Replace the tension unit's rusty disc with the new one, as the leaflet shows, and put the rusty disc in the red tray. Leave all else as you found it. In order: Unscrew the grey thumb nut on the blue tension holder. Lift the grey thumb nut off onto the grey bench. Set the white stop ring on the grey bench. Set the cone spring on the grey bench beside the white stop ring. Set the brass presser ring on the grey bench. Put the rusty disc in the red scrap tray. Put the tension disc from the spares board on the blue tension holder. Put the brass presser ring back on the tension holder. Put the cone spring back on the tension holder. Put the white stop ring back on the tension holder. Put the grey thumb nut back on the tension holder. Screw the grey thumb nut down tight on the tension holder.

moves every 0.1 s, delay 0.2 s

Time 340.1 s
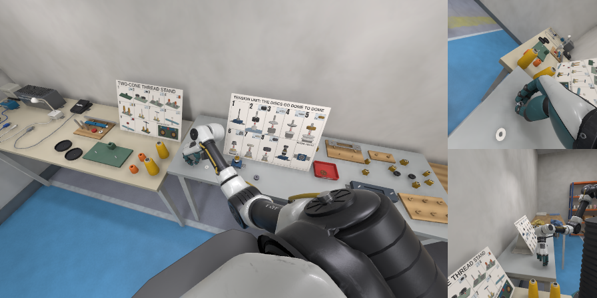C550 R461669374501600500401501512006t516536625i524555625m506559626r490542557l478541551e513625300 E468550

R500492499
R500493499
R500494499
hold
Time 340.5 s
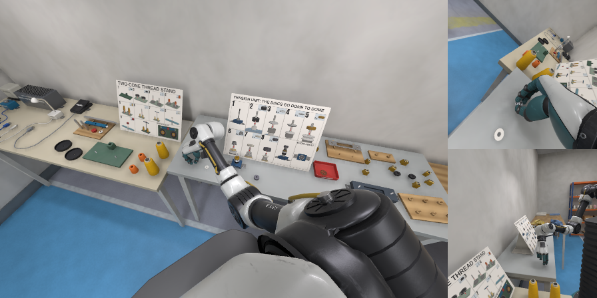C550 R461667374501600500401501512005t516536625i524555626m506559626r490543556l478542551e513625300 E468550

hold
hold
R501493499
R503488498
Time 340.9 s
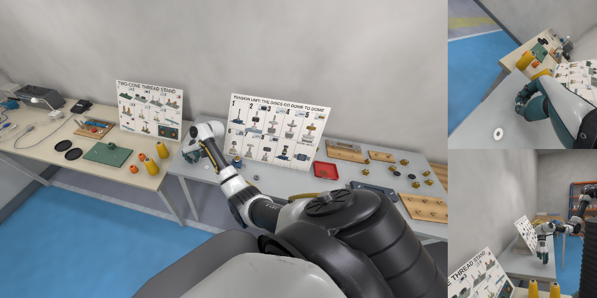C550 R461666374501600500401501512005t516536625i524555626m506559626r490543556l478542551e513624300 E468550

R504484499
R505483498
R507482499
R509483499
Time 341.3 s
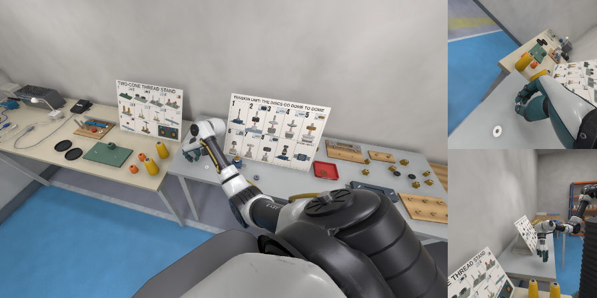C550 R462662374500600500401500512005t516536625i524555626m506559626r490543556l478542551e514625301 E468550

R512484499
R515483498
R518483498
R521483499
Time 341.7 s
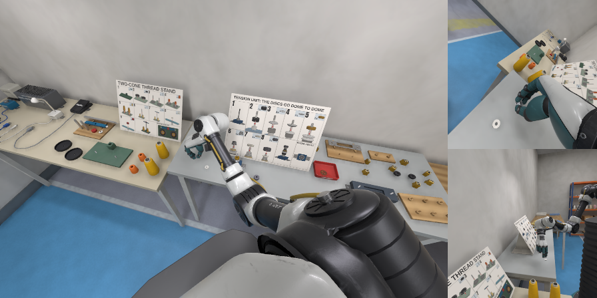C550 R466656374500600500401500512005t516536625i524555626m506559626r490543556l478542551e517625302 E468550

R526484499
R529484499
R533485498
R534487498
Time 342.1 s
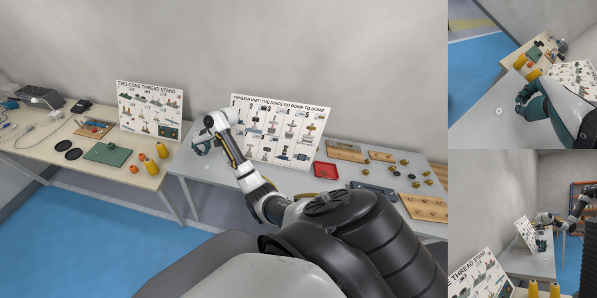C550 R475650373501600500401501512005t516536625i524555626m506559625r490543556l478542551e526625303 E468550

R535489499
R534490500
R535492499
R536494498
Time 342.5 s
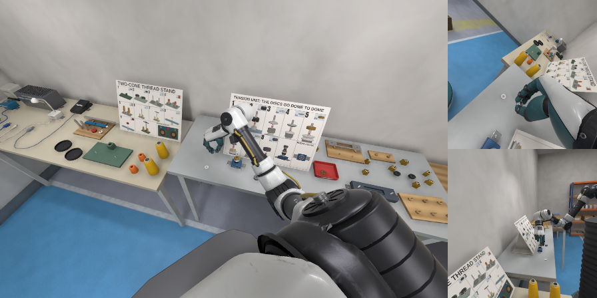C550 R489645373501600500401501512005t516536625i524555626m506559625r490543556l478542551e542623305 E468550

R536495497
R535495498t499508498m500493497
R531495498
R523496498
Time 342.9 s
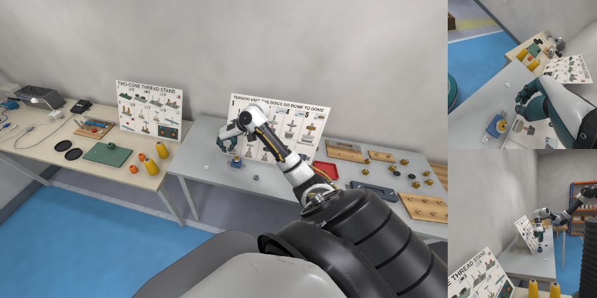C550 R503644372501600500401501512005t516537625i524555626m506559625r490543556l478542551e562616305 E468550

R514499498
R508502498t501509497i499498499
R504504499
R502504499
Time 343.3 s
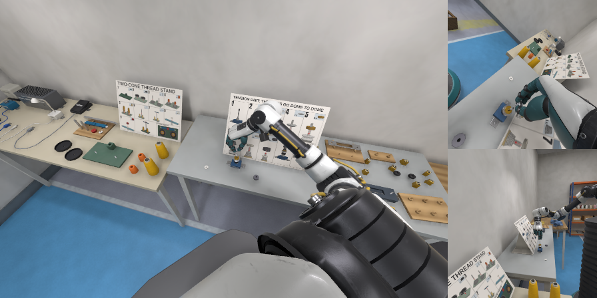C550 R511643372500600500401500512005t515536625i524554625m506559625r490543556l478542551e575607305 E468550

R501504499
R500504498
R500503498
R499502499
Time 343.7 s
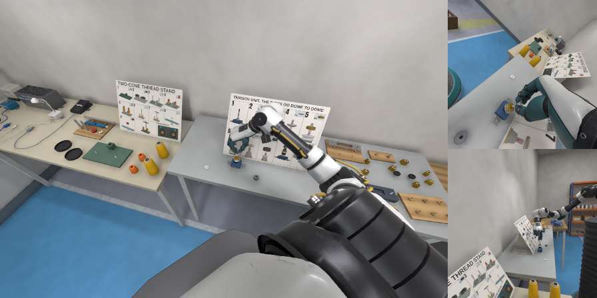C550 R513645372500600500401501512005t515536625i524555625m506559625r490543556l478542551e577607304 E468550

R499501499
R499501499
hold
hold
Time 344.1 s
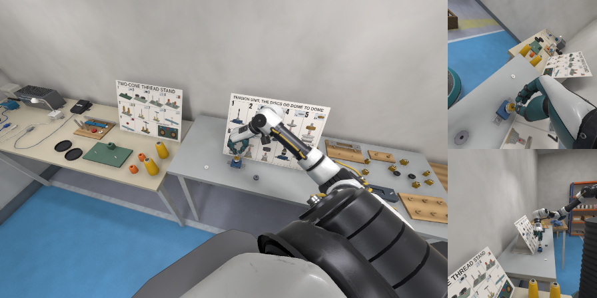C550 R513646371500600500401501512005t515536625i524555625m506559625r490543556l478542551e577607303 E468550

hold
R499500499
hold
R499501499
R499501500
R499502500
